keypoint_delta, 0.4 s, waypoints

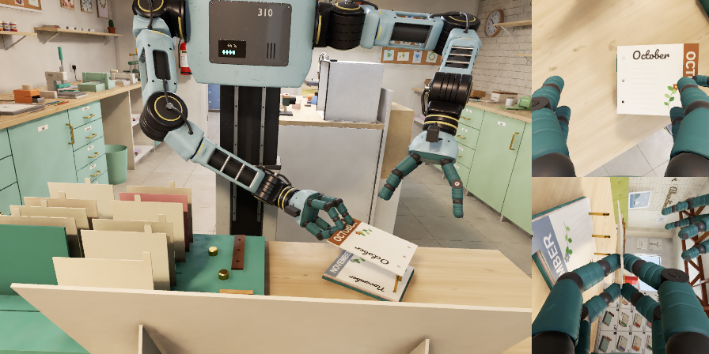R 182 355 705, 73 10 -67, 10 -99 -4, 0, tips 19 -5 130, 19 7 130, -19 6 130, -19 -5 130. L 306 261 636, -23 91 -36, -84 0 54, 112, tips 18 66 131, 19 -66 131, -19 -66 131, -19 66 131. Base. Camera 441, 1 33 94, 100 -4 0

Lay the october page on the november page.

R501508501501500500500500500t500520489i500468476m500468476r500531477 L500500500t500500500i500500500m500500500r500500500 B500500500
